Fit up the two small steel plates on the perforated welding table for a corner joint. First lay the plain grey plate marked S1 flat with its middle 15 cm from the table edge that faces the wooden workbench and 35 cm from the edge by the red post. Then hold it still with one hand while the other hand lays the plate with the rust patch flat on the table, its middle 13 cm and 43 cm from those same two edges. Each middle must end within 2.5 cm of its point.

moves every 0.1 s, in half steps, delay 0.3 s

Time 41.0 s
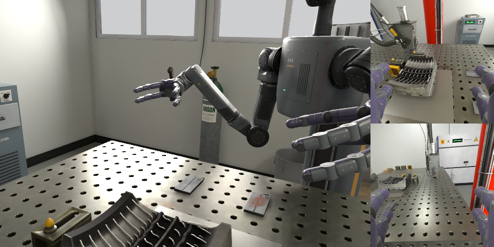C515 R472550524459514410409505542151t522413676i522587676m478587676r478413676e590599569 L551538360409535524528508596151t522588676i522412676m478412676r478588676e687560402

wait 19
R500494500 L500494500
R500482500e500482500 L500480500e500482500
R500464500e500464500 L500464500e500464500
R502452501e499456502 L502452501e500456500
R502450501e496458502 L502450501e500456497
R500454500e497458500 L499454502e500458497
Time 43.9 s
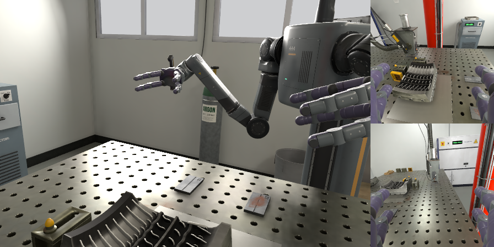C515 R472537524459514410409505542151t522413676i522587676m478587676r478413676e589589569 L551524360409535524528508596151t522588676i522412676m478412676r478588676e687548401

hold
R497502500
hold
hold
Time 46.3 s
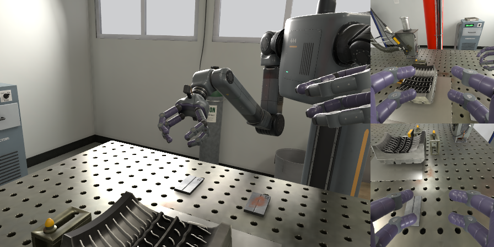C515 R497571450466561429410501544057t522461667i522537663m478537663r478463663e598581552 L551520360409535524528508596058t522540668i522463663m478463663r478537663e687542402

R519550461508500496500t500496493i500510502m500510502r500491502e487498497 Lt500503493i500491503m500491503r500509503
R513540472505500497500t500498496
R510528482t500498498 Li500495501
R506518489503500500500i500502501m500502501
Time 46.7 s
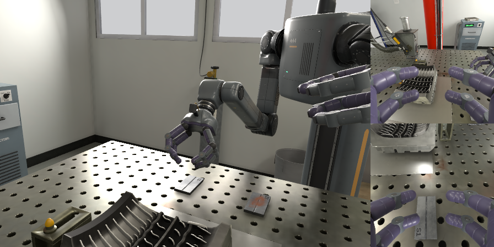C515 R503584437468570436410500545048t522465666i522532661m478532661r478468661e591581550 L551520360409535524528508596048t522535666i522468661m478468661r478532661e687542402

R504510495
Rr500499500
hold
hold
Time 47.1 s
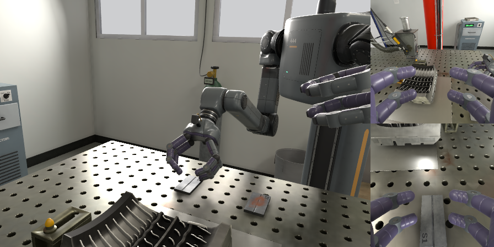C515 R505589433469573439411500545056t522462663i522538662m478538662r478463662e592580549 L551520360409535524528508596055t522537663i522463663m478463663r478537663e687542402

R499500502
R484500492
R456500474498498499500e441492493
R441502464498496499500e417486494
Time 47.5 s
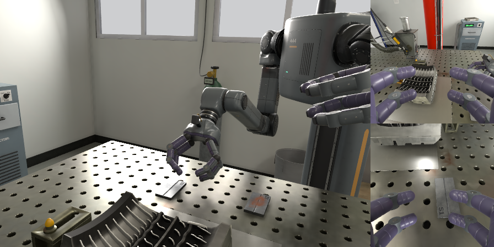C515 R505589433469573438411500545056t522463663i522538663m478538663r478463662e592580549 L551520360409535524528508596055t522537663i522463663m478463663r478537663e687542402

R439504468500496500500e432482485
R457500477
hold
R498498499
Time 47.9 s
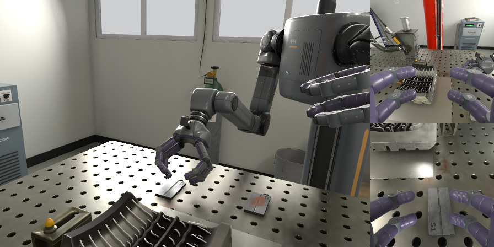C515 R496590427470573438410500543056t522463663i522538663m478538663r478463662e581579547 L551520360409535524528508596055t522537663i522463663m478463663r478537663e687542402

hold
R499500502
hold
R500500500
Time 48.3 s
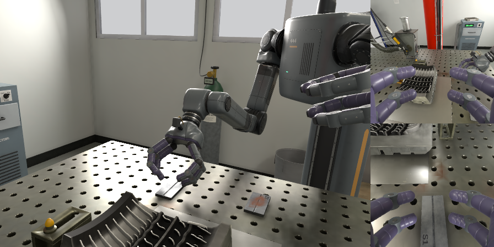C515 R492590425471572438409500542056t522463663i522538663m478538663r478463662e576577544 L551520360409535524528508596055t522537663i522463663m478463663r478537663e687542402

R500506500
R498514499
R498518499
R500520500
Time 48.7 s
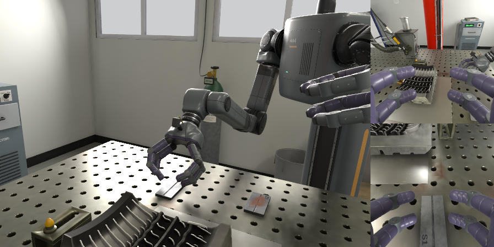C515 R492590425471572438410500543056t522463663i522538663m478538663r478463662e576577545 L551520360409535524528508596055t522537663i522463663m478463663r478537663e687542402

R499518502
R499514502
R500508500
hold
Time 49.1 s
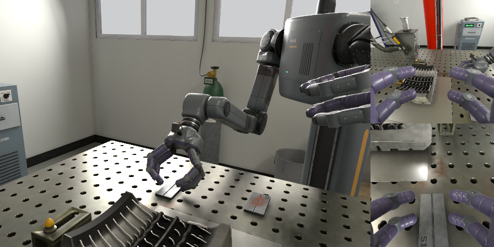C515 R492594425471573438410500543056t522463663i522538663m478538663r478463662e577577545 L551520360409535524528508596055t522537663i522463663m478463663r478537663e687542402

hold
R500508500t500502497i500496493m500496493r500504494
R500510500t500511493i500488493m500488493r500511493
R502510501t500507497i500492498m500491498r500509498
R499506502t500512494i500483496m500483496r500517495
